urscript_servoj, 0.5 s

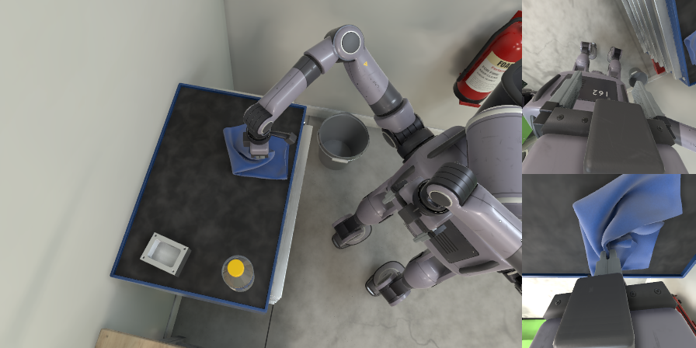R joints -19 128 9 96 126 -76 43, 403 -447 71, -2 1 -100, -54 -84 0, 4. L joints 152 -3 -98 71 -28 100 -105, 274 -55 293, 0 0 -100, 0 -100 0, 94. Torso joints 354. Camera 655 -55 1070, -20 -31 -93, -84 54 0
servoj([-0.3277, 2.2291, 0.1593, 1.6732, 2.1951, -1.3296, 0.7552]) # right
rq_move(244) # right
servoj([2.6472, -0.0595, -1.7167, 1.2311, -0.4885, 1.7502, -1.8302]) # left
rq_move(0) # left
set_torso([0.354])

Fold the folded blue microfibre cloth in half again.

servoj([-0.4492, 2.1544, 0.1720, 1.6195, 2.1120, -1.2592, 0.5422]) # right
rq_move(255) # right
servoj([2.6458, -0.0630, -1.7173, 1.2265, -0.4890, 1.7516, -1.8313]) # left
